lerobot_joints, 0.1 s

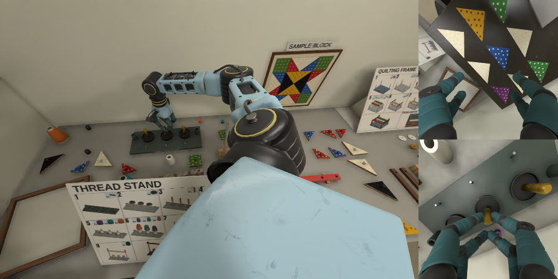R joints 56 64 -67 76 78 -78 7, 495 -443 69, 0 1 -100, 100 6 0, 7, tips 18 -12 130, 19 11 130, -19 4 130, -19 -6 130. L joints 121 69 -107 109 -76 98 122, 434 316 313, 0 0 -100, 13 99 0, 80, tips 18 48 131, 19 -48 131, -19 -49 131, -19 48 131. Torso joints 740. Base. Head -64 52. Camera 87 -67 633, 27 -55 -79, -90 -44 0
{"right_j1.pos": 56.1, "right_j2.pos": 64.1, "right_j3.pos": -67.5, "right_j4.pos": 76.2, "right_j5.pos": 78.4, "right_j6.pos": -78.1, "right_j7.pos": 7.1, "right_grip.pos": 6, "right_thumb_x.pos": 18.1, "right_thumb_y.pos": -12.2, "right_thumb_z.pos": 130.1, "right_index_x.pos": 18.6, "right_index_y.pos": 11.0, "right_index_z.pos": 130.4, "right_middle_x.pos": -18.6, "right_middle_y.pos": 4.4, "right_middle_z.pos": 130.1, "right_ring_x.pos": -18.6, "right_ring_y.pos": -5.6, "right_ring_z.pos": 130.1, "left_j1.pos": 120.7, "left_j2.pos": 69.2, "left_j3.pos": -106.5, "left_j4.pos": 108.6, "left_j5.pos": -76.1, "left_j6.pos": 98.0, "left_j7.pos": 121.5, "left_grip.pos": 72, "left_thumb_x.pos": 18.1, "left_thumb_y.pos": 48.2, "left_thumb_z.pos": 130.8, "left_index_x.pos": 18.6, "left_index_y.pos": -48.5, "left_index_z.pos": 130.9, "left_middle_x.pos": -18.6, "left_middle_y.pos": -48.5, "left_middle_z.pos": 131.0, "left_ring_x.pos": -18.6, "left_ring_y.pos": 48.4, "left_ring_z.pos": 131.2, "t1.pos": 739.9, "forward.pos": 0.0, "left.pos": 0.0, "turn_left.pos": 0.0, "pan.pos": -63.6, "tilt.pos": 52.2}

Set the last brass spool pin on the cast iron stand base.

{"right_j1.pos": 55.0, "right_j2.pos": 65.0, "right_j3.pos": -66.9, "right_j4.pos": 77.7, "right_j5.pos": 78.2, "right_j6.pos": -77.8, "right_j7.pos": 18.6, "right_grip.pos": 0, "right_thumb_x.pos": 18.3, "right_thumb_y.pos": 3.9, "right_thumb_z.pos": 123.0, "right_index_x.pos": 18.6, "right_index_y.pos": -16.9, "right_index_z.pos": 113.4, "right_middle_x.pos": -18.6, "right_middle_y.pos": -20.5, "right_middle_z.pos": 113.7, "right_ring_x.pos": -18.6, "right_ring_y.pos": 18.8, "right_ring_z.pos": 114.5, "left_j1.pos": 120.7, "left_j2.pos": 69.2, "left_j3.pos": -106.5, "left_j4.pos": 108.6, "left_j5.pos": -76.0, "left_j6.pos": 98.1, "left_j7.pos": 121.5, "left_grip.pos": 72, "left_thumb_x.pos": 18.2, "left_thumb_y.pos": 48.4, "left_thumb_z.pos": 130.8, "left_index_x.pos": 18.6, "left_index_y.pos": -48.4, "left_index_z.pos": 130.9, "left_middle_x.pos": -18.6, "left_middle_y.pos": -48.5, "left_middle_z.pos": 130.9, "left_ring_x.pos": -18.6, "left_ring_y.pos": 48.4, "left_ring_z.pos": 131.1, "t1.pos": 739.8, "forward.pos": -0.1, "left.pos": 0.0, "turn_left.pos": 0.0, "pan.pos": -63.6, "tilt.pos": 52.2}
